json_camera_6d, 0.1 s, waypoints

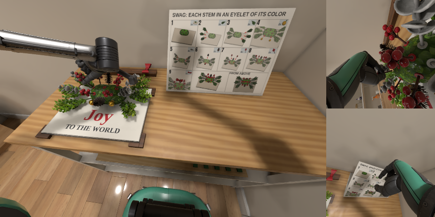R 52 -327 206, 6 54 84, 43 -77 47, 10, tips 15 29 125, 15 65 126, 6 44 75, -10 40 66, -22 39 60. L -297 -113 421, -77 49 41, 19 79 -58, 0, tips 15 -38 125, 16 -52 126, 7 -43 68, -10 -41 61, -21 -40 55. Base. Head 6 36. Camera 1157, -3 -61 -79
{"right": {"position": [0.052, -0.327, 0.206], "rotation": [-0.899, -0.334, 0.283, 0.434, -0.769, 0.469], "gripper": 0.010, "thumb": [0.015, 0.029, 0.125], "index": [0.015, 0.065, 0.126], "middle": [0.006, 0.044, 0.075], "ring": [-0.010, 0.040, 0.066], "little": [-0.022, 0.039, 0.060]}, "left": {"position": [-0.297, -0.113, 0.421], "rotation": [0.607, 0.372, 0.702, 0.189, 0.791, -0.582], "gripper": 0.000, "thumb": [0.015, -0.038, 0.125], "index": [0.016, -0.052, 0.126], "middle": [0.007, -0.043, 0.068], "ring": [-0.010, -0.041, 0.061], "little": [-0.021, -0.040, 0.055]}, "base": [0.000, 0.000, 0.000], "head": [0.105, 0.628]}

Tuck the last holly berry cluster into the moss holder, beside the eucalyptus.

{"right": {"position": [0.053, -0.326, 0.206], "rotation": [-0.899, -0.333, 0.285, 0.434, -0.770, 0.468], "gripper": 0.010, "thumb": [0.015, 0.029, 0.125], "index": [0.015, 0.065, 0.126], "middle": [0.006, 0.044, 0.075], "ring": [-0.010, 0.041, 0.065], "little": [-0.021, 0.039, 0.059]}, "left": {"position": [-0.293, -0.109, 0.425], "rotation": [0.608, 0.376, 0.700, 0.180, 0.793, -0.582], "gripper": 0.000, "thumb": [0.016, -0.043, 0.123], "index": [0.017, -0.047, 0.124], "middle": [0.007, -0.043, 0.069], "ring": [-0.010, -0.042, 0.061], "little": [-0.021, -0.040, 0.055]}, "base": [0.000, 0.001, 0.000], "head": [0.090, 0.627]}
